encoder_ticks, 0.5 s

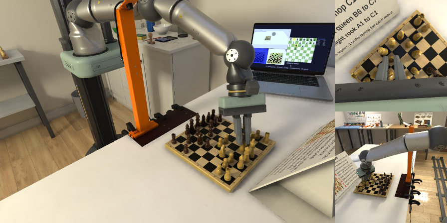R joints -22 82 -39 40 25 49 41, 820 71 794, 33 -24 -91, -59 -81 0, 11. Torso joints 530. Camera 1032 -346 1169, -67 52 -53, 65 76 -7
1796,2976,1601,2499,2338,2601,2520,11,530

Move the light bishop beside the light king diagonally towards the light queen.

1797,2978,1602,2497,2338,2600,2520,15,530
